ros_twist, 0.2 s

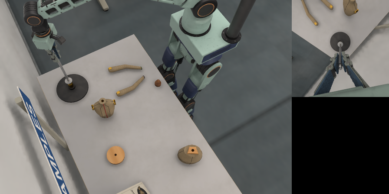R 668 -169 316, 0 0 -100, 59 80 0, 10. Base. Camera 645 615 1344, -21 -36 -91, -88 48 1

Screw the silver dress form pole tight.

twist: {linear: {x: 0.000, y: 0.000, z: 0.000}, angular: {x: 0.00, y: 0.00, z: 0.02}}
gripper: {position: 0.000}
cmd_vel: {linear: {x: 0.000, y: 0.000}, angular: {z: 0.00}}
